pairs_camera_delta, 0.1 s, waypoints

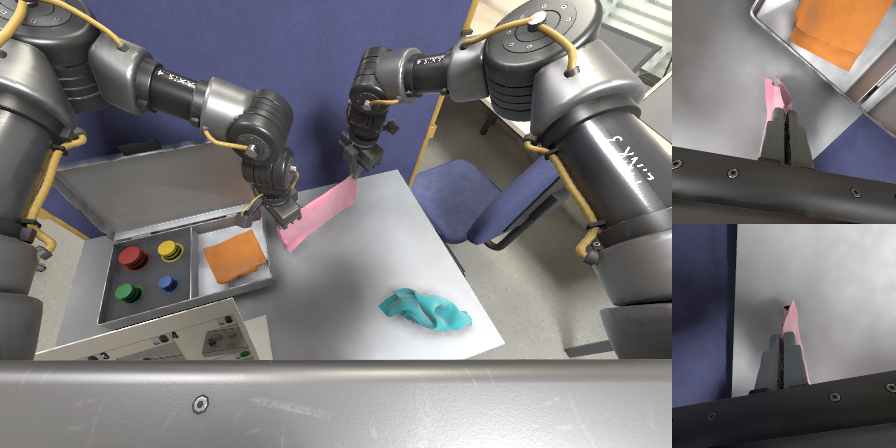R 52 -143 713, -9 46 88, 66 69 -30, 3. L -134 -3 619, -9 47 88, -66 -69 29, 3. Base. Head 0 56. Camera 669, 0 -56 -83

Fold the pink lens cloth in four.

R: position x=+0 y=+0 z=-1 rotation rx=-0.3 ry=-0.1 rz=+0.3 grip=-3 | L: position x=+0 y=+1 z=+0 rotation rx=-0.1 ry=+0.0 rz=+0.2 grip=-3 | base forward=+0 left=+0 turn_left=+0.0 | head pan=-0.2 tilt=+0.0
